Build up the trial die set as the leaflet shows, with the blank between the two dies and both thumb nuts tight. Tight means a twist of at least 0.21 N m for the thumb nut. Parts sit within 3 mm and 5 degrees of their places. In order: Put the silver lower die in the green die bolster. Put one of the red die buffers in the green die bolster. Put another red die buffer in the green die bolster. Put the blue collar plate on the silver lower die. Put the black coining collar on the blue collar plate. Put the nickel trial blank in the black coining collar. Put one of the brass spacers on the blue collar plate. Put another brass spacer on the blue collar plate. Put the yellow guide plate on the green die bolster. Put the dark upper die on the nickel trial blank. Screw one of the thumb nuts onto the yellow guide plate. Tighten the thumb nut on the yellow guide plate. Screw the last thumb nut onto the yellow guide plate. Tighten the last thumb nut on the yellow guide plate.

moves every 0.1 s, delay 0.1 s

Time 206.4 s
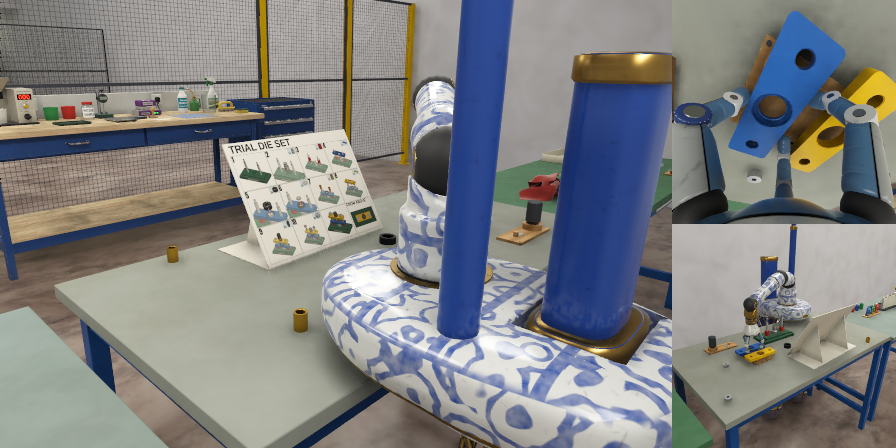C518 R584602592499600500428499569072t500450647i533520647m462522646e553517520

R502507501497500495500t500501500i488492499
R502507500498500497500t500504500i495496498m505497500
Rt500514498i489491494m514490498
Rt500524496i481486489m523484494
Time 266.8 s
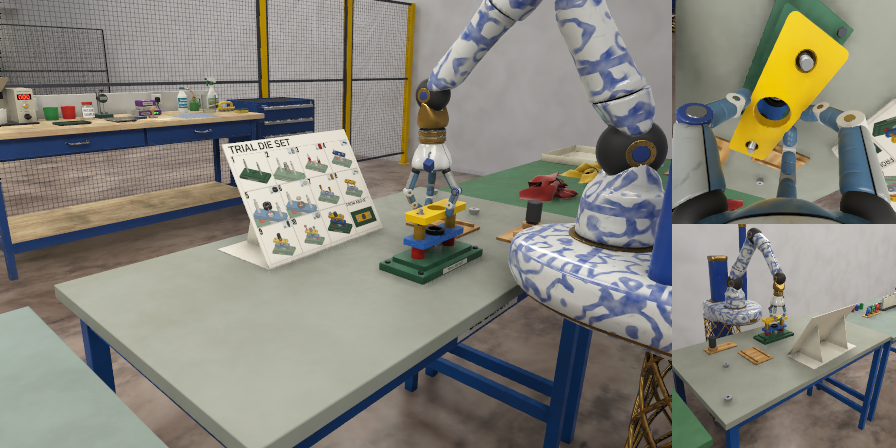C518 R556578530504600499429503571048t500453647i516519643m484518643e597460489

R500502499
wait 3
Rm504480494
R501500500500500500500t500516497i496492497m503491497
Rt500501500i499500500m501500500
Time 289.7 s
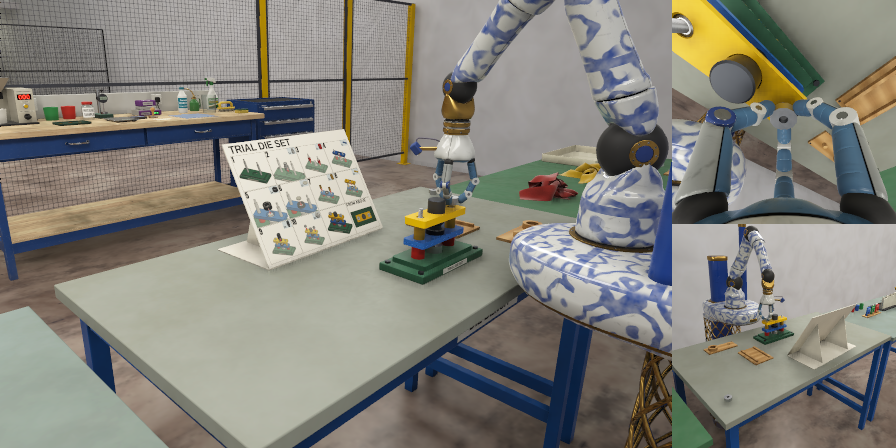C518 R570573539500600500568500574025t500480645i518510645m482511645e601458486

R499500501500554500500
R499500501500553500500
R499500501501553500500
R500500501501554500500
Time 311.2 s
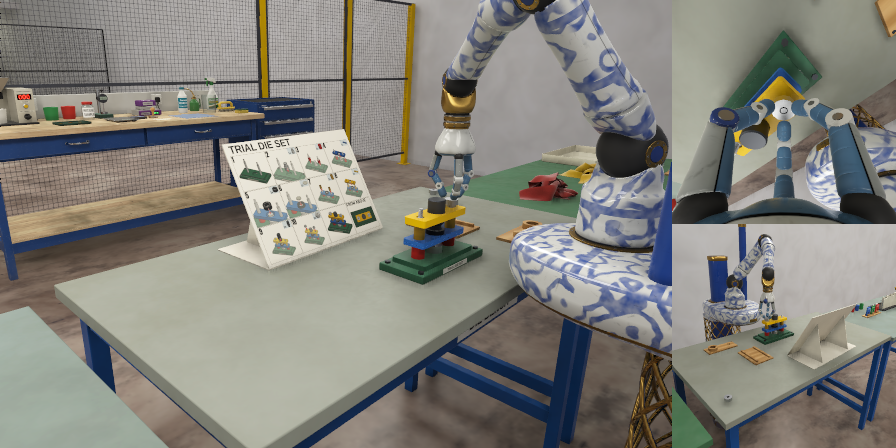C518 R570570540500600500591500459022t500480647i516509647m485509646e584467471

R500500500500443500500
R499500500500443501500
R500499500499442501500
R500499501499442500500
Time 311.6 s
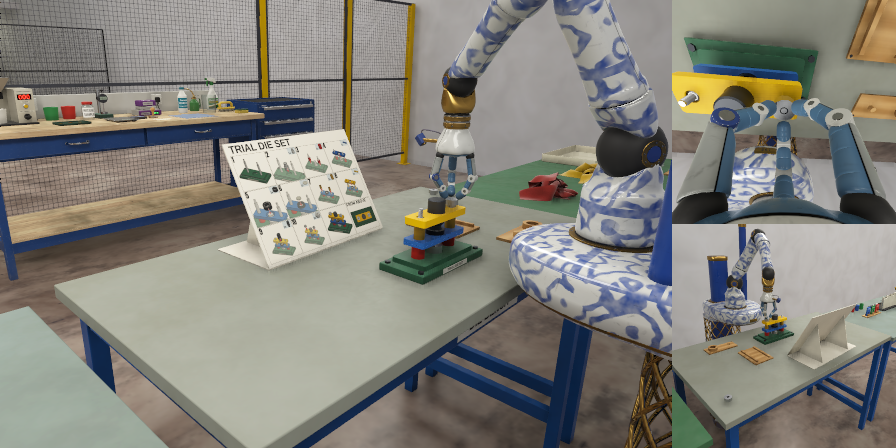C518 R569570539500600500584500555021t500482646i516509647m484509646e597459480

R500500500500443500500e512495510
R500500500500442500500
R500500500499442500500
R500500500499443500500
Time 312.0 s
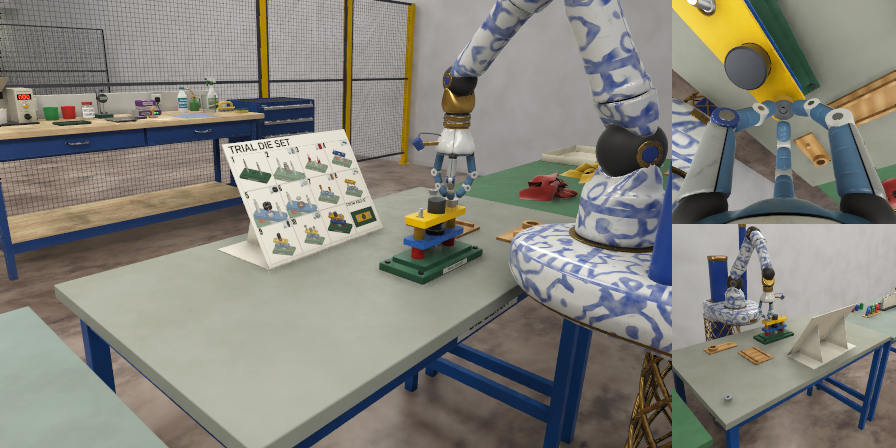C518 R570570539500600500511500599021t500482646i516509647m484509646e602457485

R500500500500442500500
R500499500499442500500
R500499500499443500500
R500500500499443500500
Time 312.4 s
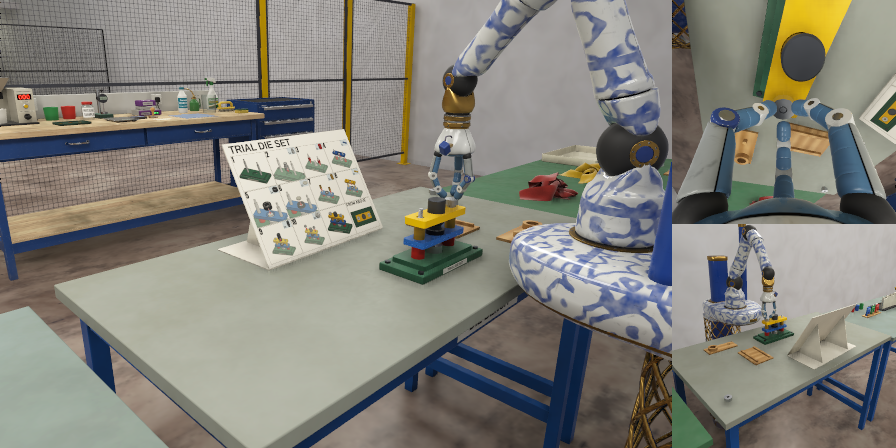C518 R570570539500600500438500578021t500482646i516509647m484509646e605456488

R501500500499442500500
R500500500500442500500e503499503
R500500500500442500500
R500500500499442500500
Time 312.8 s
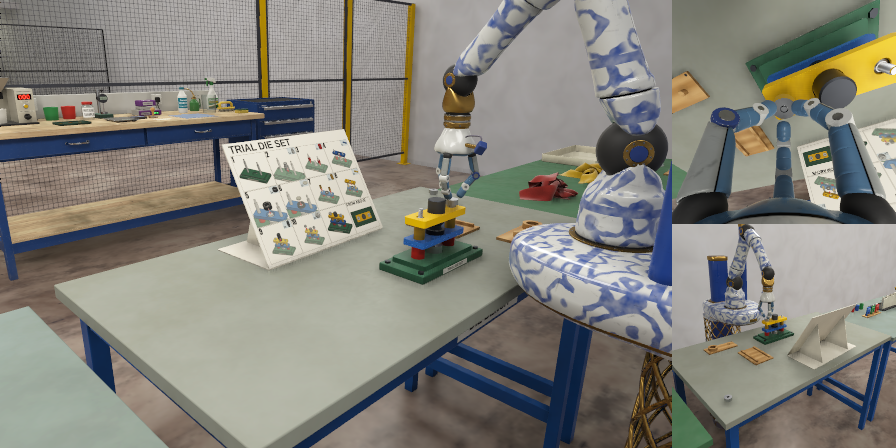C518 R570570539500600500400500502021t500482646i516509647m484509646e608455490

R500500501499443500500
R500499501500443500500
R500499500500442500500
R500500499499443500500
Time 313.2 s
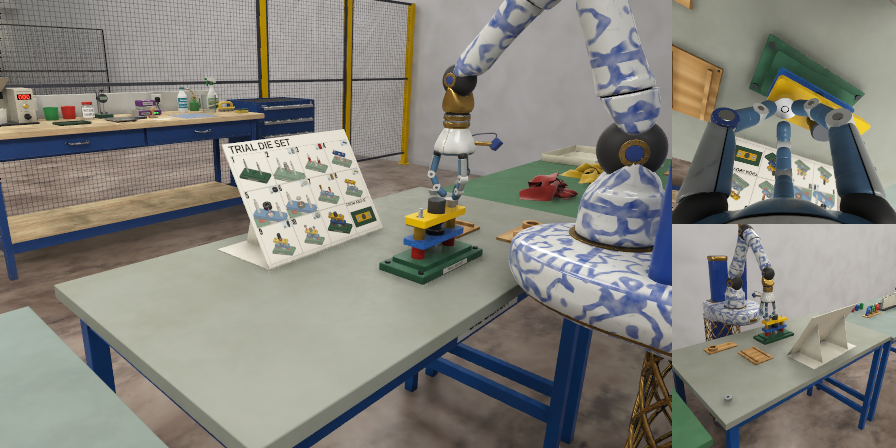C518 R570570540500600500436500424021t500482646i516509647m484509646e610455492

R500500500499443500500
R500500500500442500500
R500501500500446500500
R500504500500467501500
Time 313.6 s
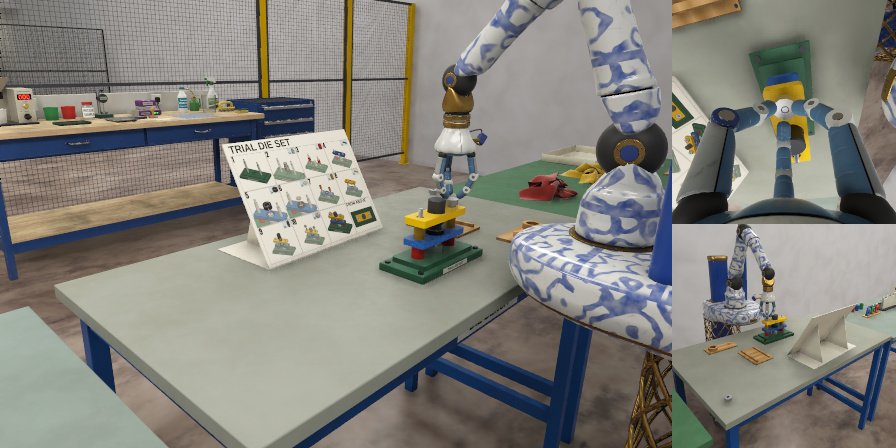C518 R570570539501600500528500404021t500482646i516509647m484509646e612455495

R500507500500492501500e495502500
R501505500500523500500
R500503500500547500500i501500500
R499503500500557500500i500502500
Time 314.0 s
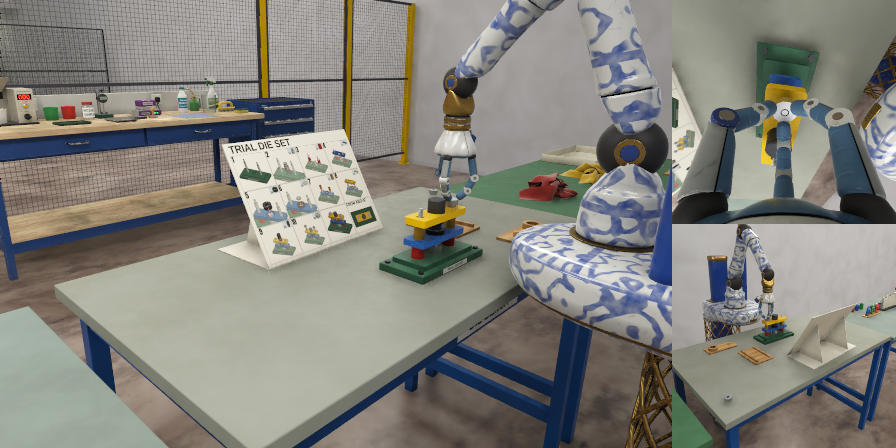C518 R570571539500600500523500403021t500482646i516508646m484509646e611455494

R499503500500559500500
R499503500500560500500m500500501
R499503500501560500500i499503501
R499503500501559500500i498503501
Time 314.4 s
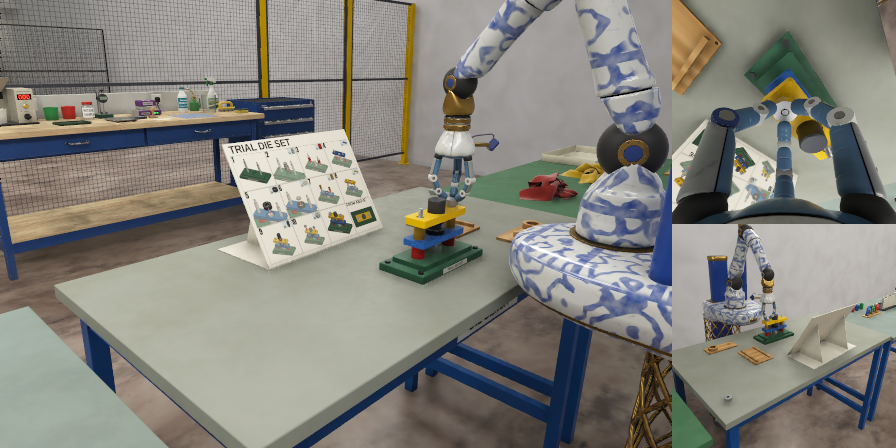C518 R570571540500600500449500414021t500482646i517507646m485509646e609455493

R500503500500559500500i498504501m499500501e491502493
R500503500500559500500i497505501m498501501
R499503500500560500500
R499503500500560500500
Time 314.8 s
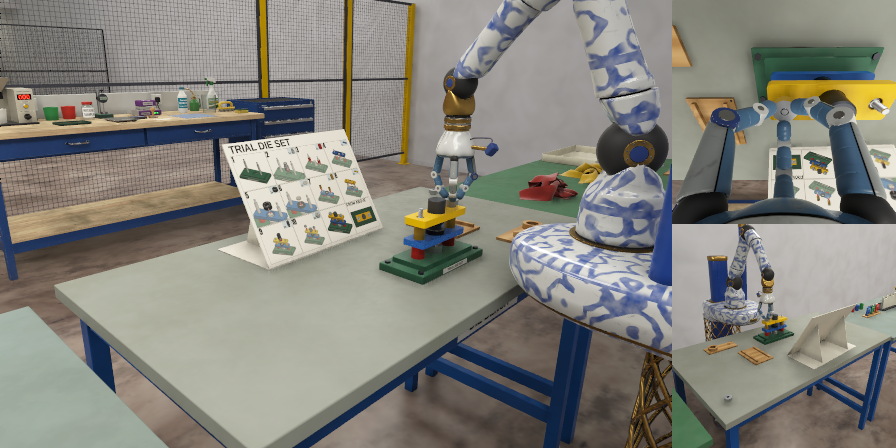C518 R570571539500600500401500485020t500481646i517507646m485508646e607456490

R499503500500559500500i497506501
R499503501501559499500
R499503501501559499500i498506502m499502502e487504491
R500503501500560500500
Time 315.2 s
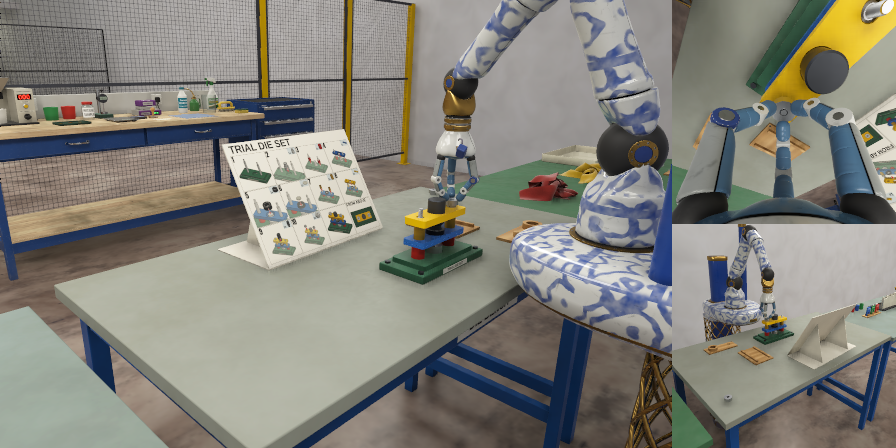C518 R570571539500600500426500567020t500481646i516508646m484508646e604456488

R500503501500559500500i499506502m499503501
R500503501500559500500m500503501e485506489
R500504501501560499500
R501504500501560499500i500507501
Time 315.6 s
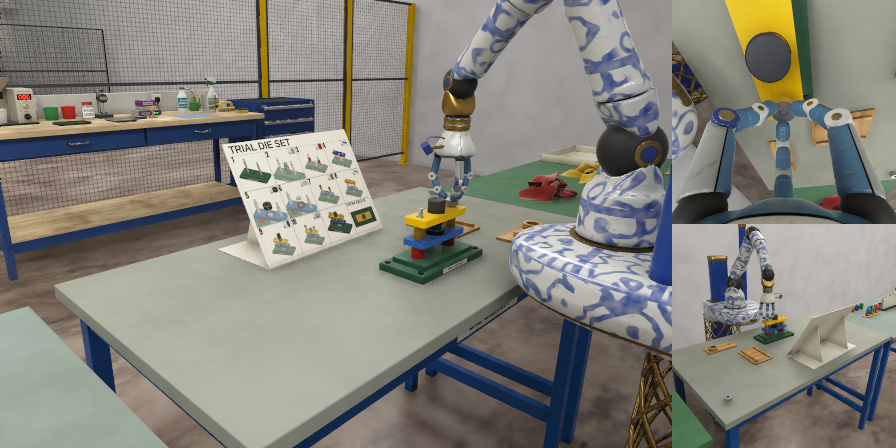C518 R569571539499600500505500600020t500482646i515508647m483509647e599458483

R501503500500559500500
R501504500500559500500e479511485
R501504500500559499500i500505501m500502500
R500502500501559500500i501500500
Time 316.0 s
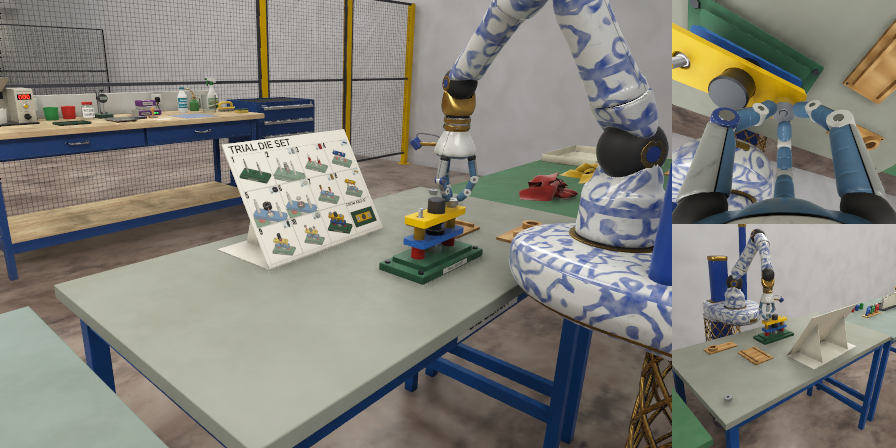C518 R570572540500600500581500559023t500482646i515514647m484511647e592462478

R500502500501559500500i500499500m499499500
R500502500500560500500i501496500m499498500
R500502501500560499500i500496499m499497500
R500502501501559499500i499495499m500496500
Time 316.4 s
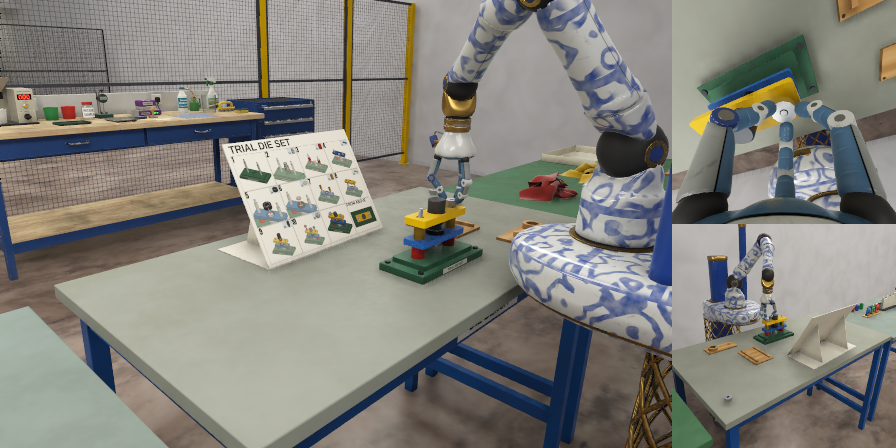C518 R570572539500600500597500475025t500481646i517513648m484513647e583468471

R501502500501555499500i498497498m501496499e476524485
R500501499500535500500i497498499
R499502500500513500500t500502500i496499498m501494498
hold
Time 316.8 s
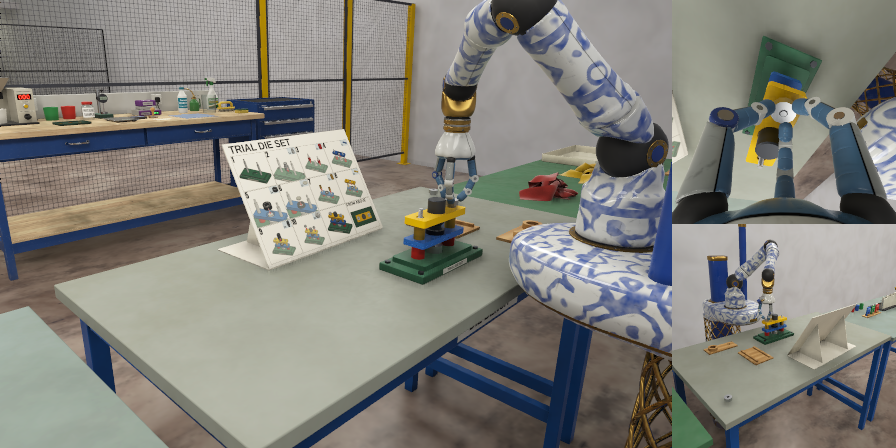C518 R569572539500600500556500417025t500480647i518509647m483512647e574476466

Rm502494499
R500501500t500499500i499501499m499496499
R501497500t500493500i504504499m495500499
R501494500500497500500t500492499i505505498m494501498
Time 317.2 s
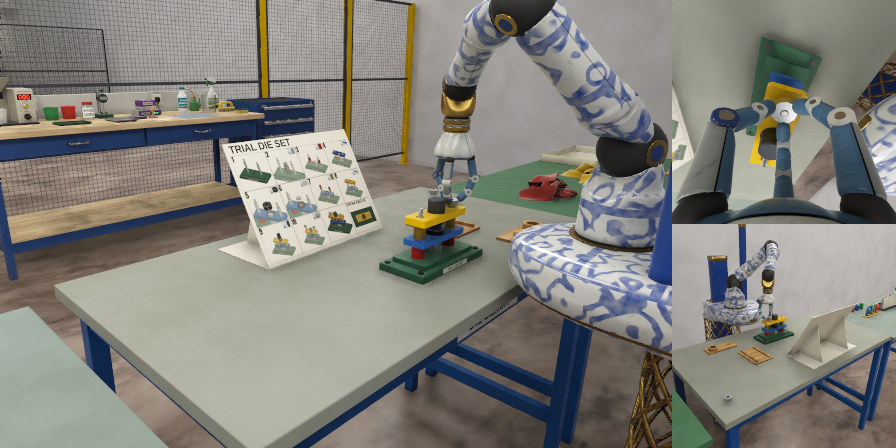C518 R569572539500600500554500416025t500480647i518509647m481509647e574477465

R500495500500478500500t500493499i505504500m495503499
R500498500499458500500t500498500i503502501m498504501
R500499501499449500500
R500499501500447501500t500501500
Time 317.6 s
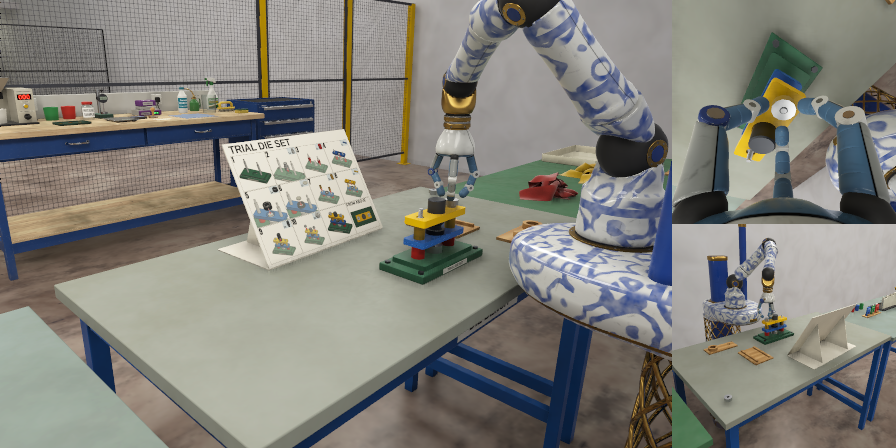C518 R570570539500600500578500438038t500472646i523514646m476511646e578472467

R500499501500447501500
R500500501500447500500
R500500501500447500500e518488513
R500499501499447500500
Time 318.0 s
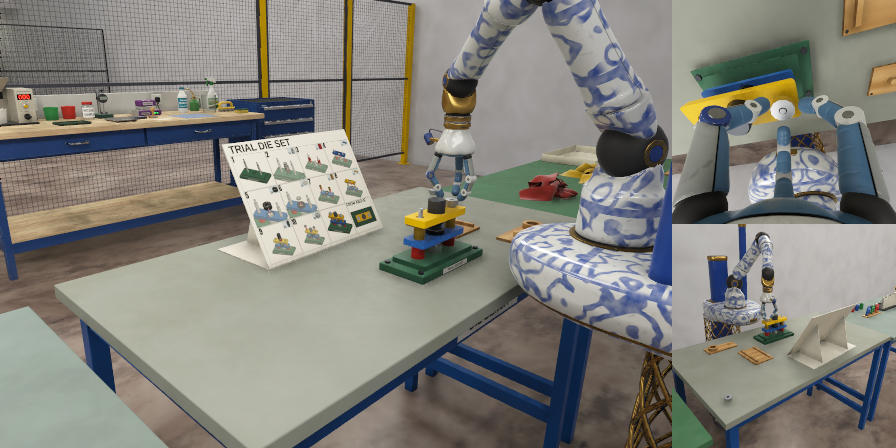C518 R570570540500600500599500514038t500473647i523514647m476513647e588464474

R500499501499447500500
R500500501500447501500
R500500500500447501500
R500500500500451500500
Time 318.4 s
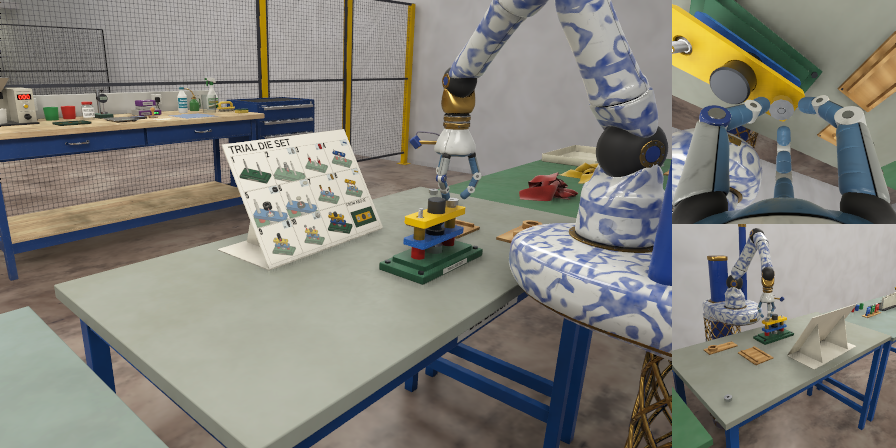C518 R570570540500600500549500587038t500473646i523514647m476513647e598459481

R500504501500470500500
R500508500499490500500
R500509500
R500508500500500500500t500503500i498498500m503499500
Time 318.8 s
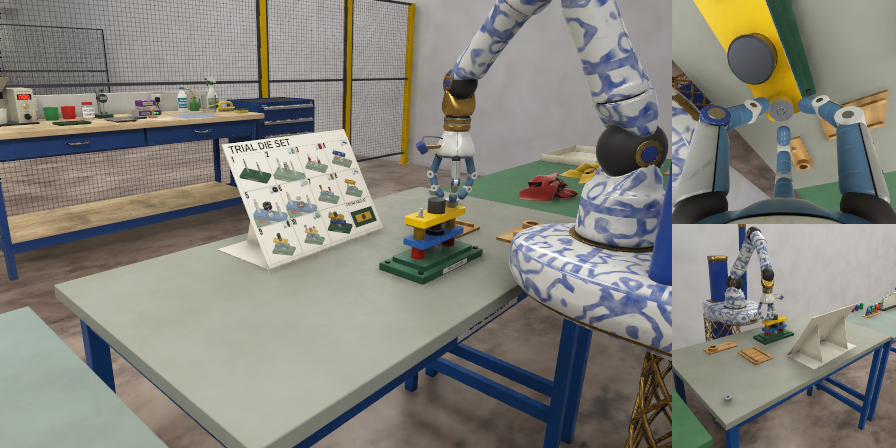C518 R570572540500600500513500599038t500473646i523514647m476513647e598458484

R501505500t500508500i493495500m508496500
Rt500512500i490494500m511494500
Rt500499500i489494500m511494500
Rt500506497i494497497m507496496
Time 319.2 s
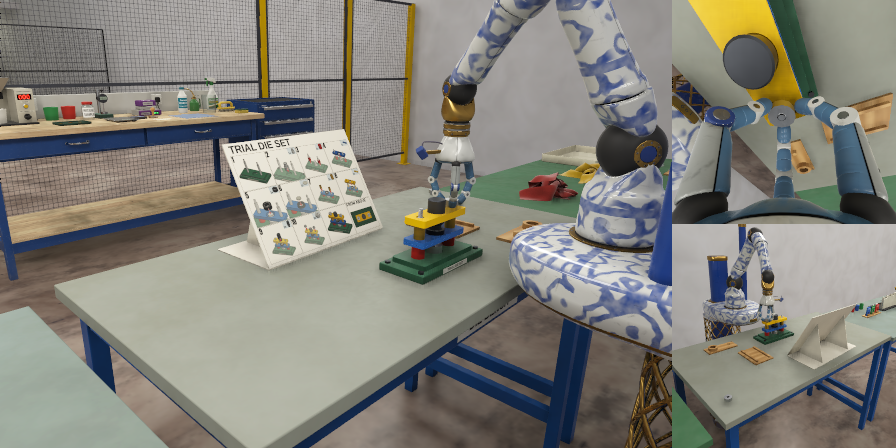C518 R570574540500600500513500599028t500477648i518510647m482511647e597459484

Rt500519490i481489486m521487485
Rt500531482i469483474m532481472
Rt500526486i474486481m527484480
Rt500524487i476486482m524483481
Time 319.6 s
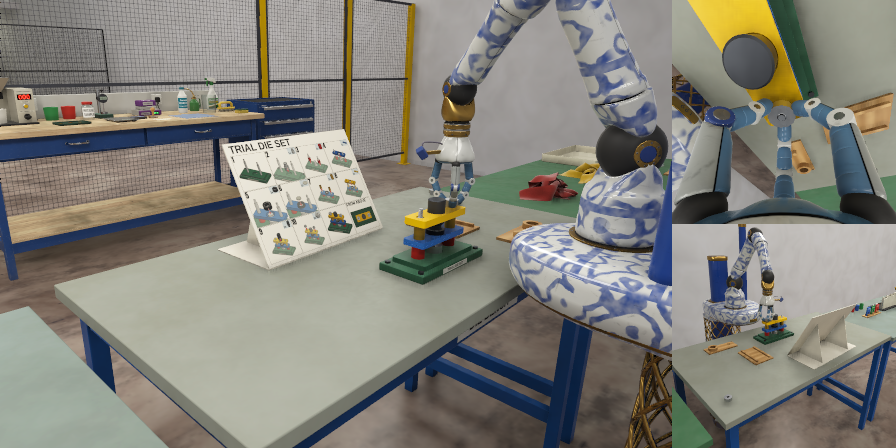C518 R570575540500600500513500599023t500477646i516509646m485510646e597459485

Rt500527485i473483479m527481478
Rt500529483i470482475m530479474
Rt500531482i469481474m531478472
hold
R500498501500503500500m531478473
R500498500500515500500e495502494
R500499500501528500500
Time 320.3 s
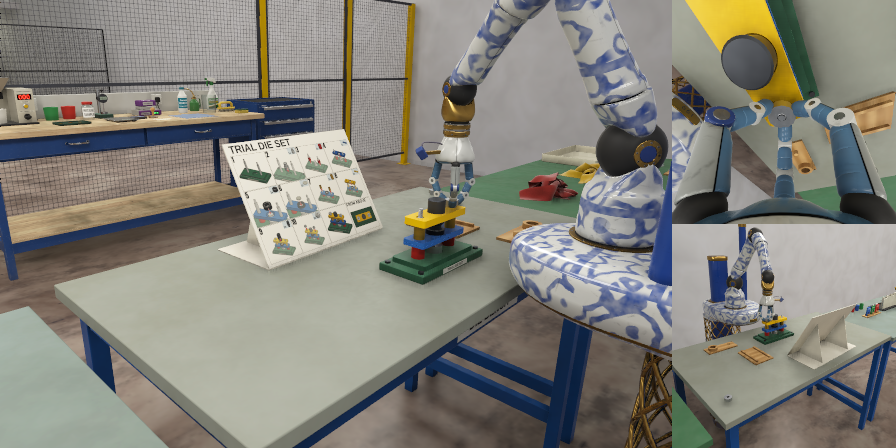C518 R570575540500600499518501598023t500478646i516509645m485510646e597459485

R500499500501535500500
R501498500501536500500
R501499500500536500500t500530482m529476473
R500499501500536500500
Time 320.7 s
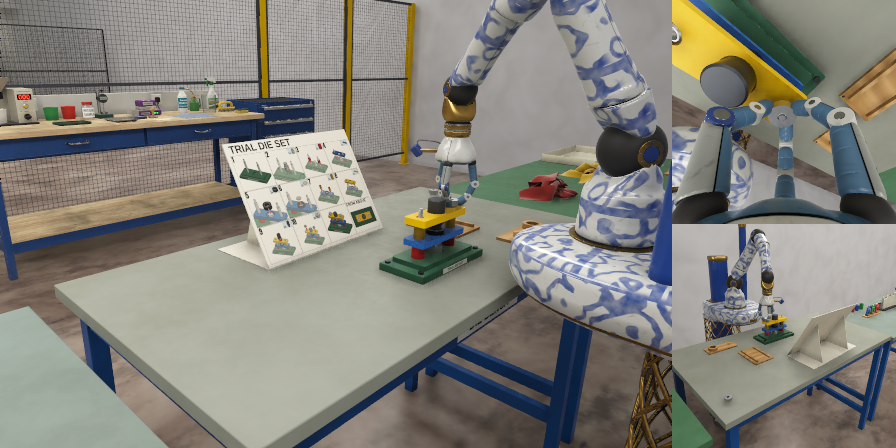C518 R570575540500600500564500577023t500478646i517508645m487512646e593461481

R500498501501536499500
R500499501501534499500i466483474m526474474e487508487
R500499501501522500500
Ri463486473m523471475
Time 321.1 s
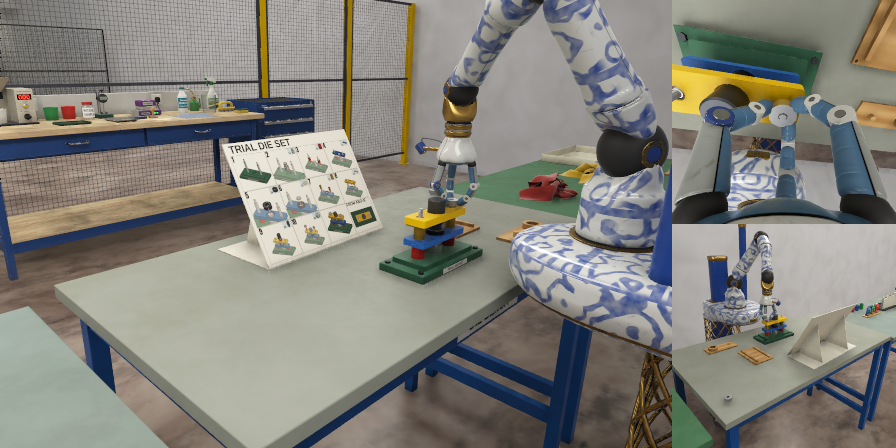C518 R570575539500600500592500538024t500478646i520505645m490513645e588464477

hold
Ri462488473m521470475
Rt500524488i469490482m520476481
Rt500508497i489496496m507492496
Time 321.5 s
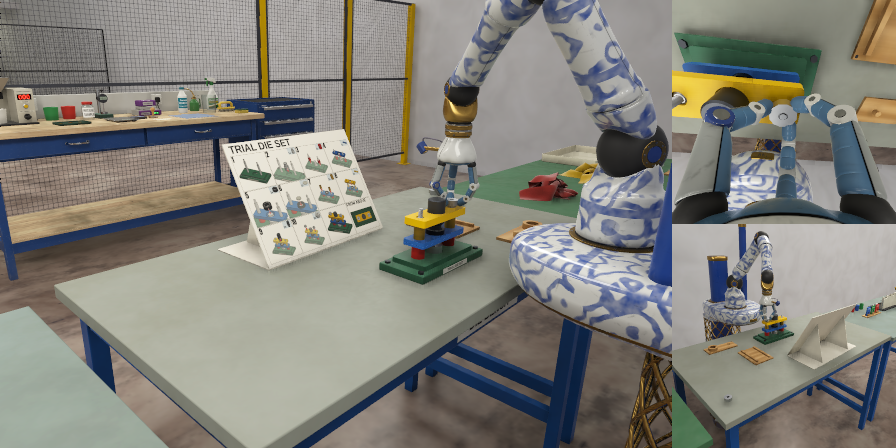C518 R570575539500600500593500536024t500478646i520506646m490513645e588464476

Rt500499500i500499500m499500500
Rt500499500i501500500m499500500
Rt500499499i501501499m499500499
R500499501t500499499i502501500m499500499
Rt500497499i504502500m498501499
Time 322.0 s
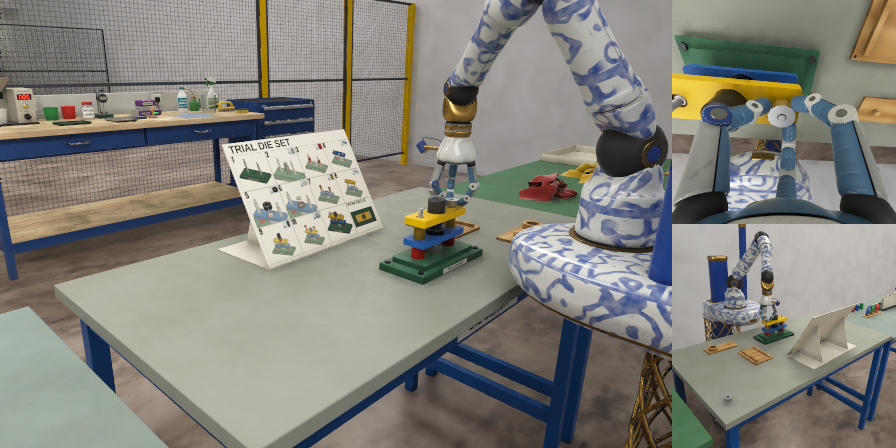C518 R570575540500600500594500535029t500474647i521506646m487515646e588464476

Rm498501499
R500500500
Rt500500501i501503500m495501500
Rt500501501i500504501m493499502
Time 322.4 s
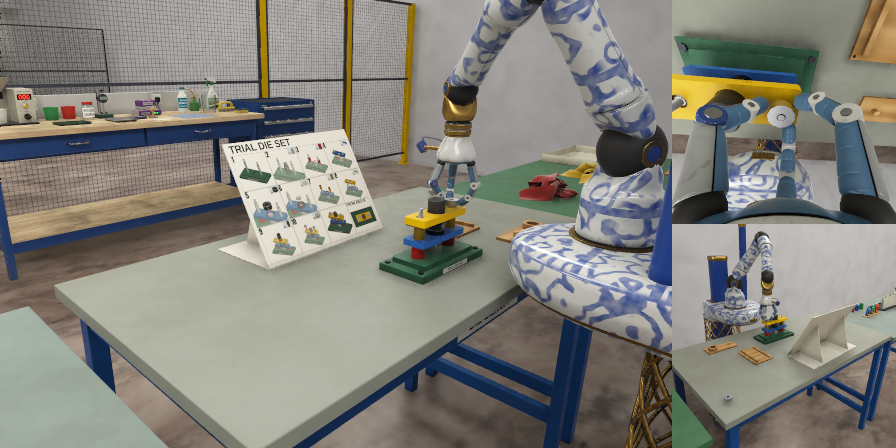C518 R570574540500600500594500535035t500471646i525508646m485516644e588464476

Ri500505501m492499502
Rm494498502
Ri500503500
Rm498499500
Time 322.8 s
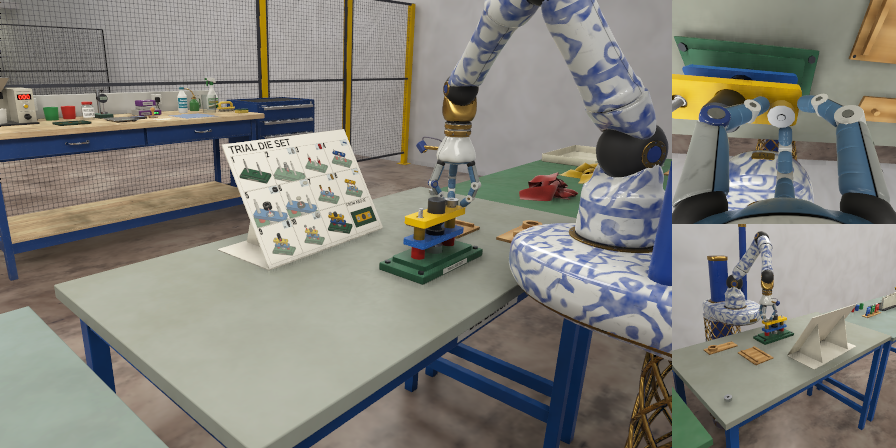C518 R570575540500600500594500535039t500472647i524512647m477515647e588464476

R500498500
R500492500
R500483500
R501475500
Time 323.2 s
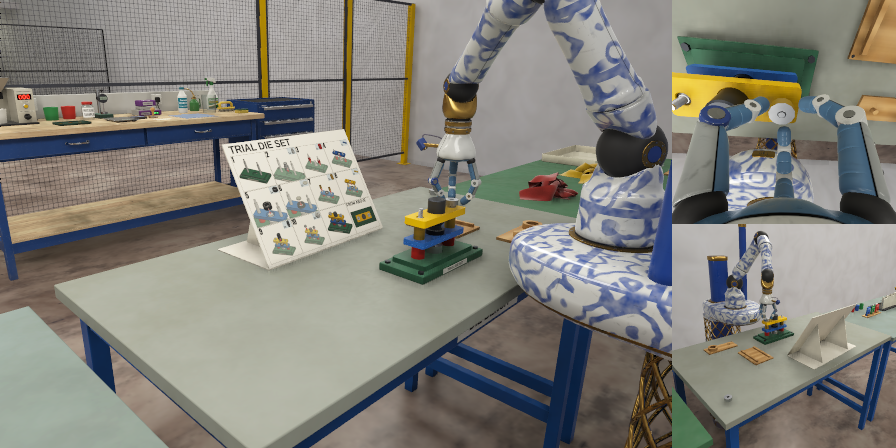C518 R570572540500600500594500535039t500472647i524514646m476514646e589464476

R500471500
R500474500
R500482501
R500491500
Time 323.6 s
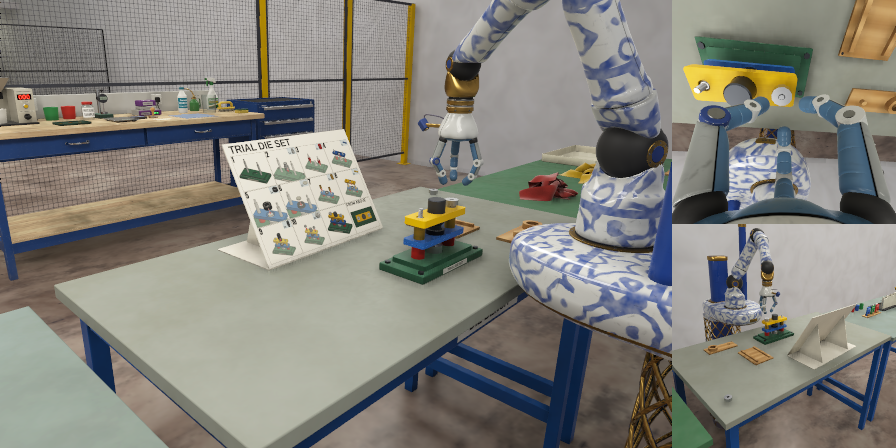C518 R570561540499600501594500535039t500472647i524514646m476514646e596460473

hold
hold
hold
B501497500
B506489500
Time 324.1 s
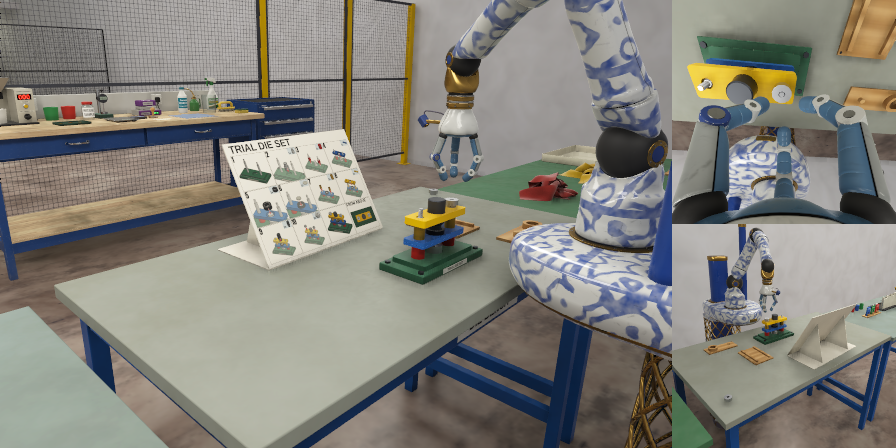C518 R570559540500600500594500535039t500472647i524514646m476514646e597459472

B513479501
B519469501
B523460501
B527454501
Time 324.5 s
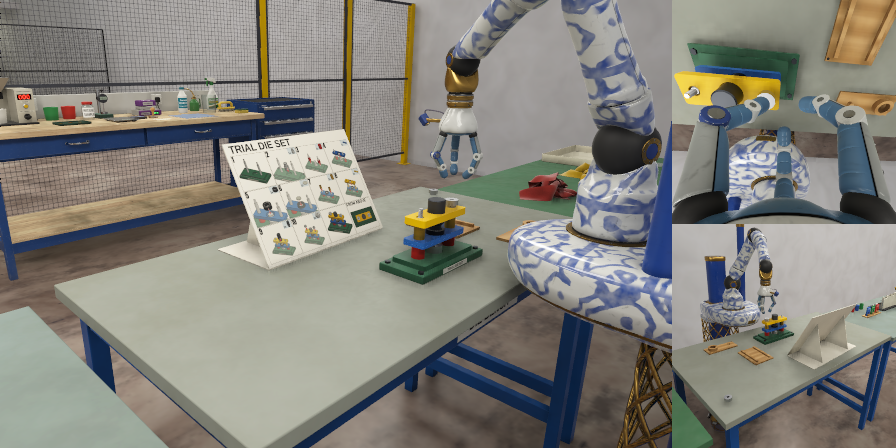C518 R573559549500600500594500535039t500472647i524514646m476514646e599459482

B531449501
B532446501
B532447501
R501499500 B530451501
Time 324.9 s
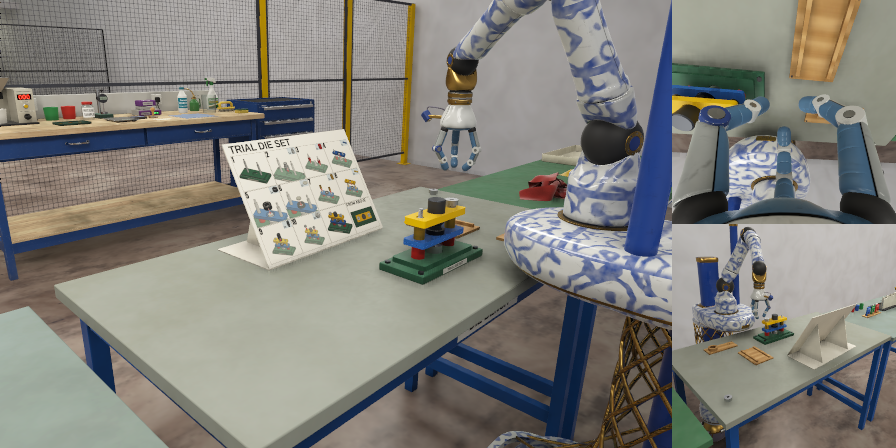C518 R578559574500600500594500535039t500472647i524514646m476514646e605459507

B526456501
B522463501
B516472501
B510483500
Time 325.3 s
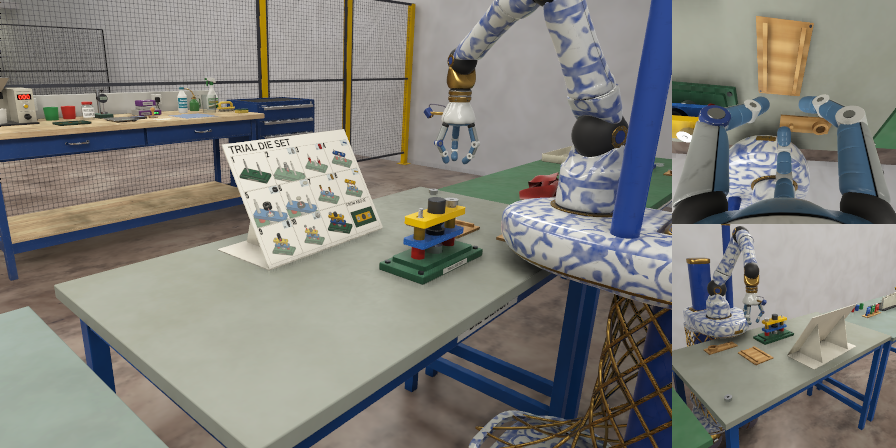C518 R584559596500600500593500535039t500472647i524514646m476514646e610459529

hold
hold
hold
hold
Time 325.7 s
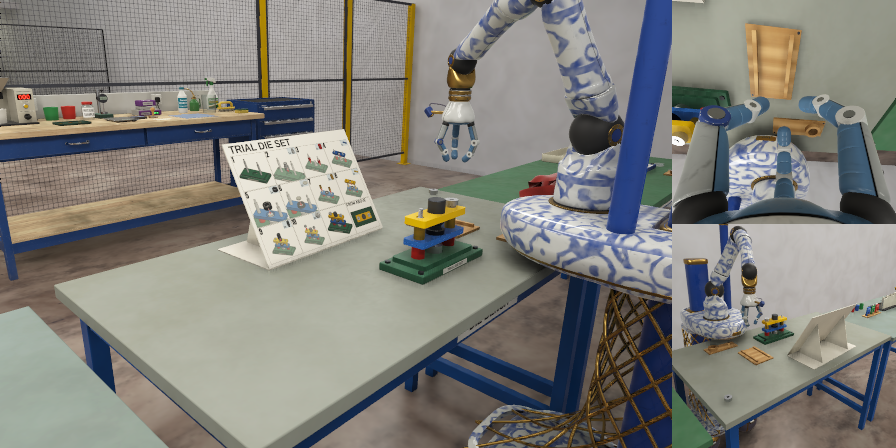C518 R585559600500600500593500536039t500472647i524514646m476514646e611459533

hold
hold
R501504511500497500500t500496500i503502500m496502500
R501509525500491500500t500494500i505503500m494503500
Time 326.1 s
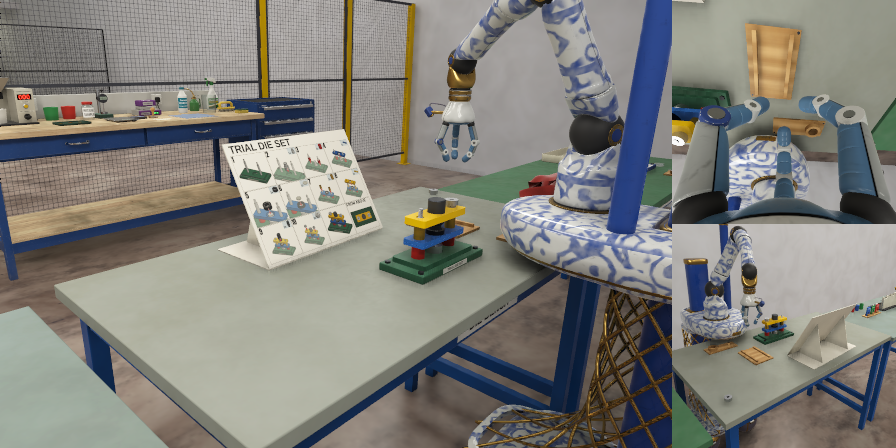C518 R585559601500600500593500535039t500472647i524514646m476514646e611459533

R501513537500479500500t500494500
R502515543501467501500
R503516546501462501500
R503517548501460501500
